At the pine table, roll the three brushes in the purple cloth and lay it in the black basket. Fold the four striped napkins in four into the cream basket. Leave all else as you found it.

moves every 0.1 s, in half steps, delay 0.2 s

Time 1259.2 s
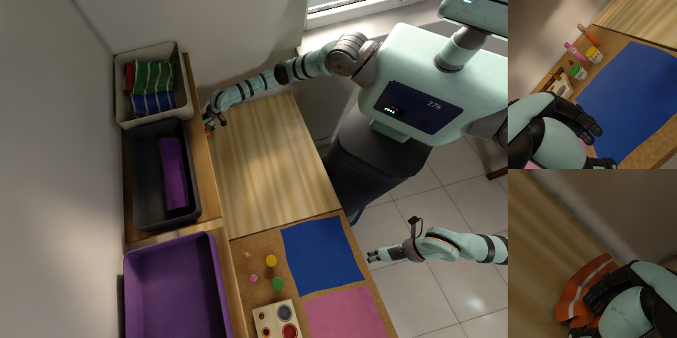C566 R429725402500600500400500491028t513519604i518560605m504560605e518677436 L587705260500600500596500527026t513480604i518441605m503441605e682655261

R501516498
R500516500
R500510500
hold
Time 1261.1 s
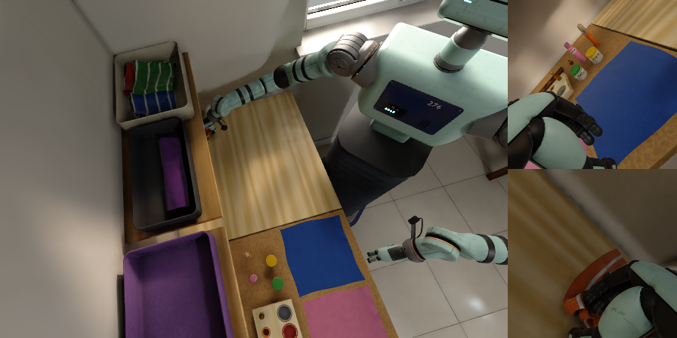C566 R429732401499600500400499491026t513520604i518559605m504559605e518678433 L587705260500600500596500527026t513480604i518441605m503441605e682655261

Rt500504500i500495500m500495500
Ri500495500m500495500
Rt500504500i500495500m500495500
Rt500504500i500495500m500495500
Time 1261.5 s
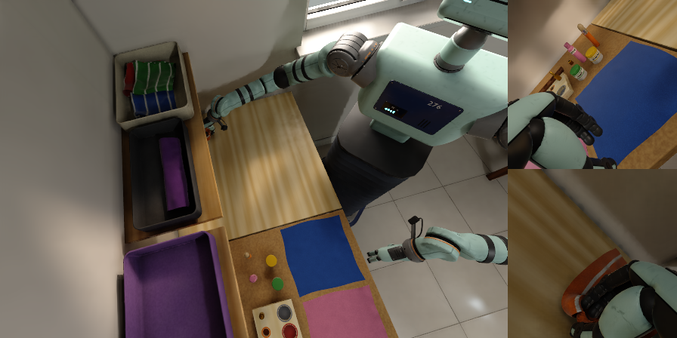C566 R429732401499600500400499491014t513525604i518553605m504552605e518678433 L587705260500600500596500527026t513480604i518441605m503441605e682655261

Rt500504500i500495500m500495500
Rt500504500i500495500m500495500
Rt500504500i500494500m500495500
Rt500505500i500494499m500494500
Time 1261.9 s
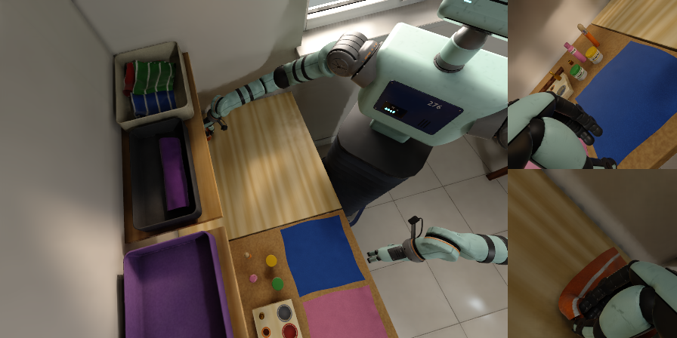C566 R429732401499600500400499491006t513529604i518548605m504547605e518678433 L587705260500600500596500527026t513480604i518441605m503441605e682655261

Rt500506499i500493498m500494499
Rt500507499i500494498
Rt500506498i499496499m500497498
Rt501511497i499493498m500496498
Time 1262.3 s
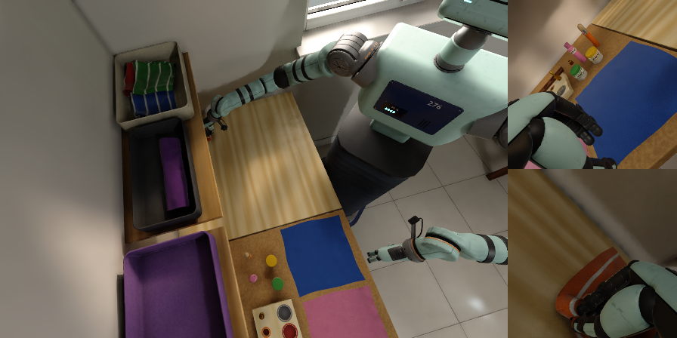C566 R429731401499600500400499491000t513531605i518544606m503542606e518678433 L587705260500600500596500527026t513480604i518441605m503441605e682655261

Rt501512496i499492497
hold
Rt501512496m501496498
hold
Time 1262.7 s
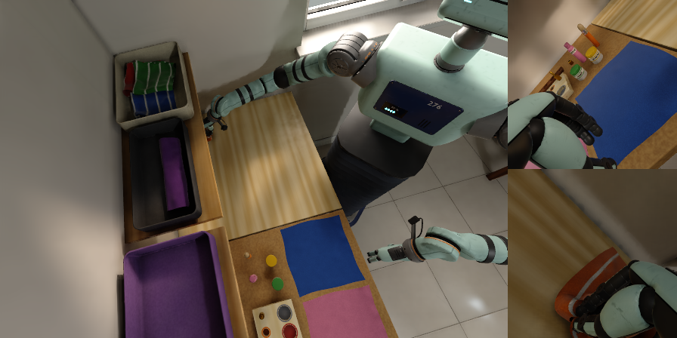C566 R429731401499600500400499491000t513531605i518543606m503541606e518678433 L587705260500600500596500527026t513480604i518441605m503441605e682655261

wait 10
R502496501
R505486497
R506474494
R507468492
R510466489
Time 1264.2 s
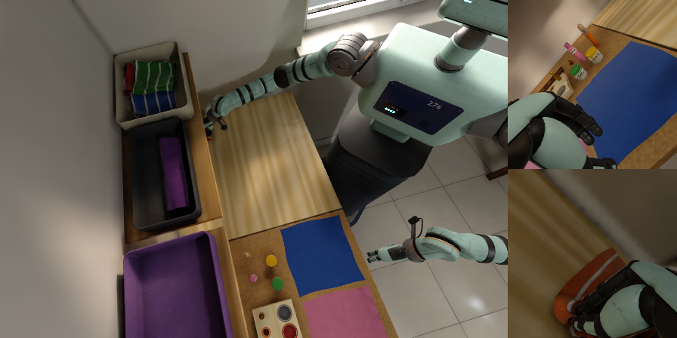C566 R429730401499600500400499491000t513532605i519543606m504538605e518678434 L587705260500600500596500527026t513480604i518441605m503441605e682655261

R514462477
R519458464
R520456458
R520456458
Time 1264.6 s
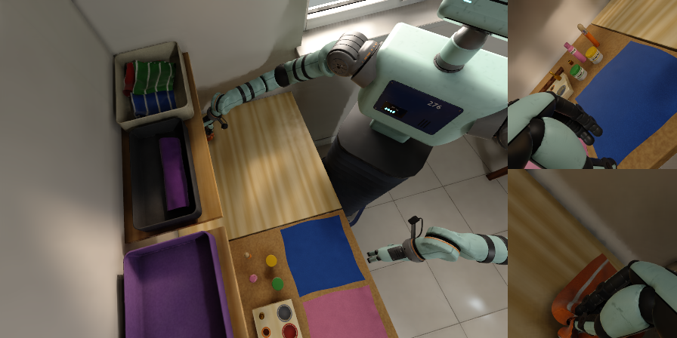C566 R431724397499600500400499491000t513532605i519543606m504537604e519678435 L587705260500600500596500527026t513480604i518441605m503441605e682655261

R520458460
R522458459
R529460457
R534464455499502497500
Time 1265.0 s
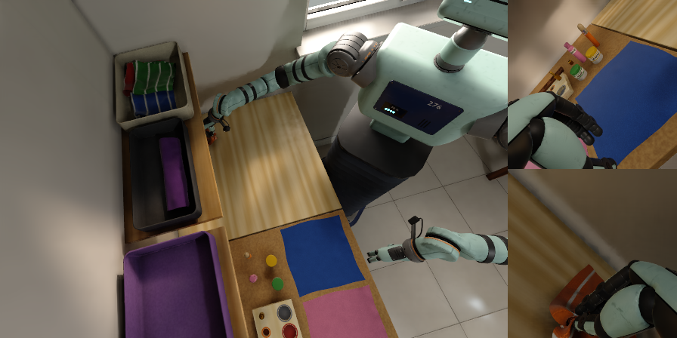C566 R435715388499600500400499491000t513532605i519543606m504537604e518678433 L587705260500600500596500527026t513480604i518441605m503441605e682655261

R537466453
R535466453500502500500
R534468455
R536468455500502500500
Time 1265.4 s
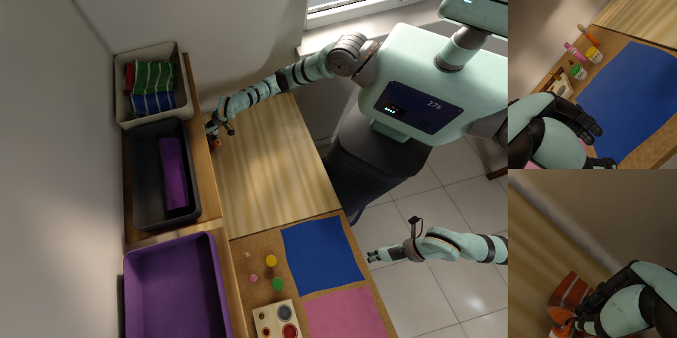C566 R441708379500600500400500492000t513532605i519543606m504537604e517680429 L587705260500600500596500527026t513480604i518441605m503441605e682655261

R538468456
R539468454501502498500
R538474456
R538480458500502500500
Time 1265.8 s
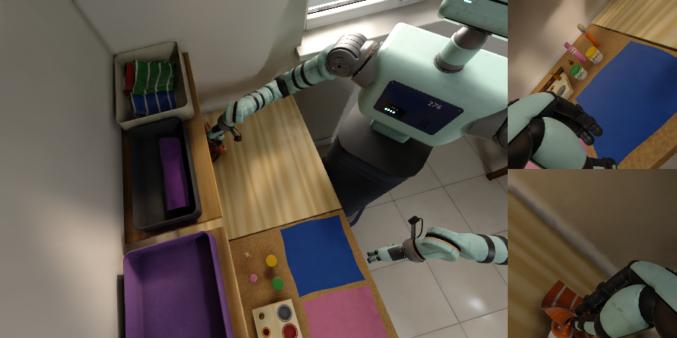C566 R449700368499600500400499494000t513532605i519543606m504537604e517683423 L587705260500600500596500527026t513480604i518441605m503441605e682655261

R539482458
R539482458498502499500e503512459
R539484458e504512457
R541484459500502500500e508514450
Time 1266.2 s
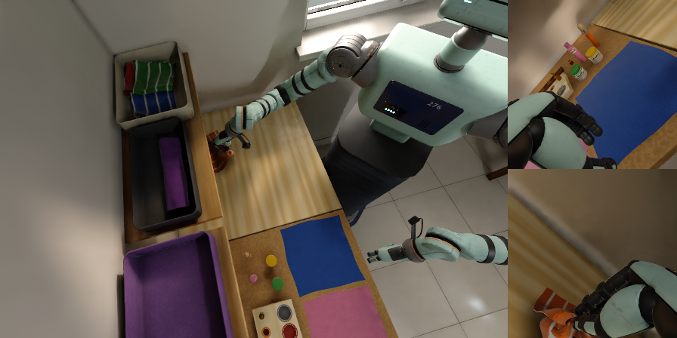C566 R457696359499600500400499495000t513532605i519543606m504537604e517686414 L587705260500600500596500527026t513480604i518441605m503441605e682655261

R542482457500504500500e513516443
R540484457
R536488462501502498500
R534492463501502498500
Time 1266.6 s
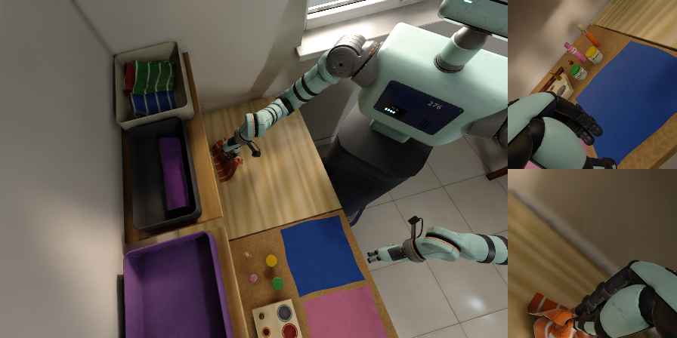C566 R466693348499600499400499498000t513532605i519543606m504537604e520689404 L587705260500600500596500527026t513480604i518441605m503441605e682654261

R532492462500504500500
R534492463
R534494463500502500500e517504457
R531494466500502500500
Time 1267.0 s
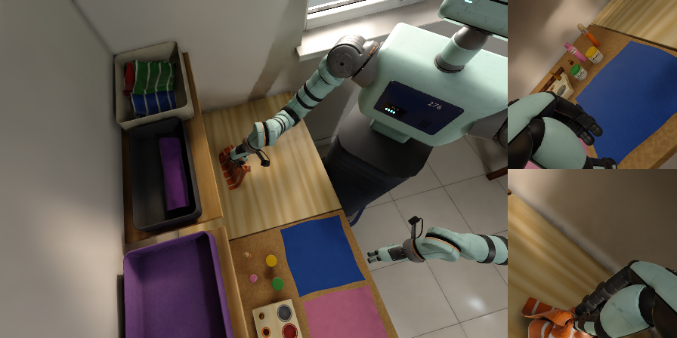C566 R474691339499600500400499500000t513532605i519543606m504537604e524692392 L587705260500600500596500527026t513480604i518441605m503441605e682655261

R519496481500502500500
hold
hold
hold
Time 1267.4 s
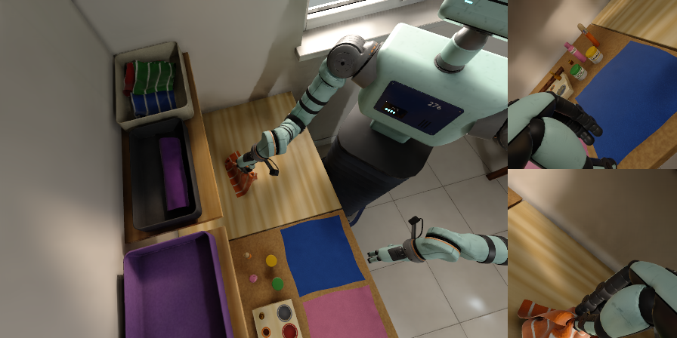C566 R480690332499600500400499501000t513532605i519543606m504537604e528693384 L587705260500600500596500527026t513480604i518441605m503441605e682655261

hold
hold
R499498502
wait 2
R517510493500492500500
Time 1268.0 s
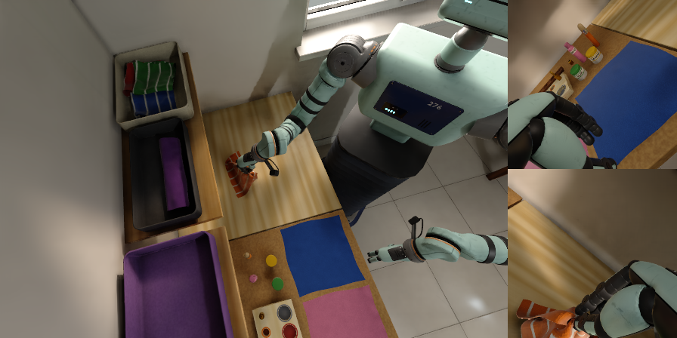C566 R480691332499600500400499501000t513532605i519543606m504537604e528693384 L587705260500600500596500527026t513480604i518441605m503441605e682655261

R535522484500484500500
R540526482500482500500
R538526481500482500500e495502528
R536526481498482499500e493500527
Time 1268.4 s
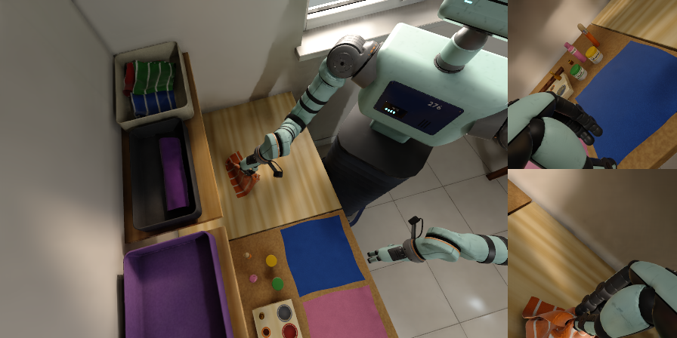C566 R483693330499600500400499495000t513532605i519543606m504537604e529694387 L587705260500600500596500527026t513480604i518441605m503441605e682655261

R536526481499482497500e494500523
R538526481499484497500
R537526483500484500500
R535524484500484500500
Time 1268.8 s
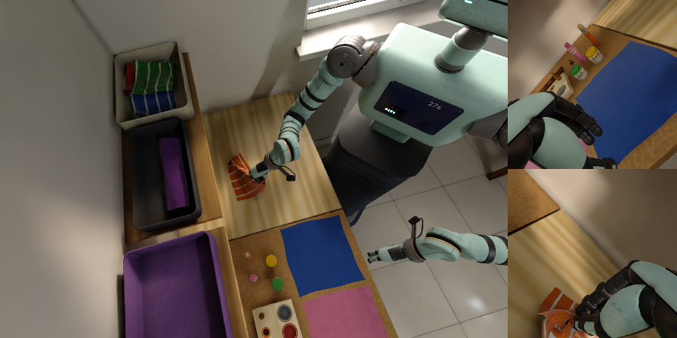C566 R492700326499600500402499482000t513532605i519543606m504537604e528694393 L587705260500600500596500527026t513480604i518441605m503441605e682655261

R535524484498484499500
R535526484498484499500
R535526484498484499500
R535524484499484497500e490494509
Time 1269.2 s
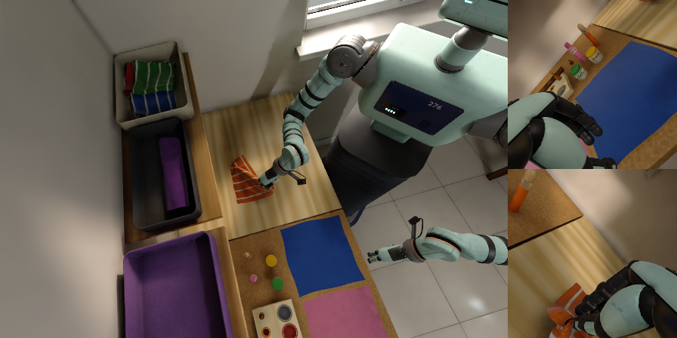C566 R500706322499600500405499470000t513532605i519543606m504537604e528694396 L587705260500600500596500527026t513480604i518441605m503441605e682655261

R535524484501484498500
R539528486500482500500
R544530488500482500500
R546530490498482499500
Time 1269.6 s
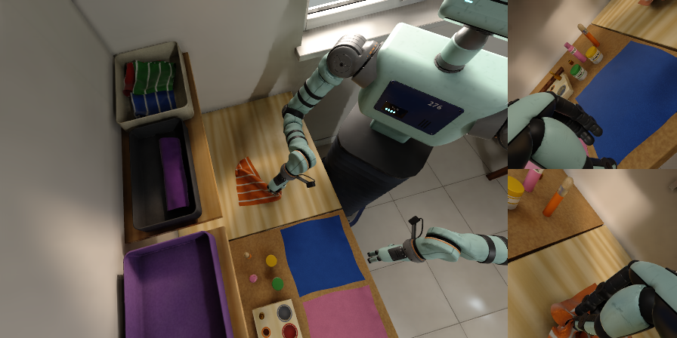C566 R507712318500600500409500459000t513532605i519543606m504537604e527694398 L587705260500600500596500527026t513480604i518441605m503441605e682654261

R546532490498482499500
R546532490501482498500
R544530489501482498500e493496502
R538524494498484499500e490496503
